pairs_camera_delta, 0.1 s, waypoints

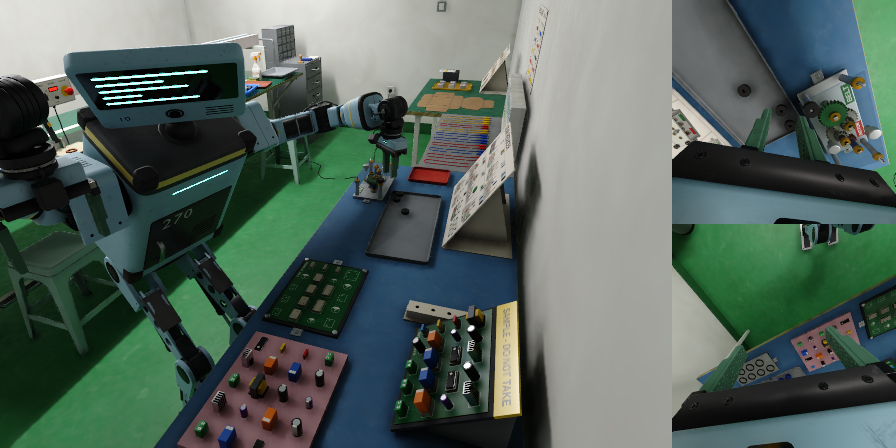R -413 32 628, 2 86 51, 59 -42 69, 110. L 180 -176 1383, 2 86 50, -47 -43 77, 35. Base. Camera 682, -2 -86 -51

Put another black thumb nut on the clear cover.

R: position x=+0 y=+0 z=+0 | L: position x=+32 y=+27 z=-41 rotation rx=+0.1 ry=-5.7 rz=-3.4 grip=+2 | base forward=+0 left=+0 turn_left=+0.0
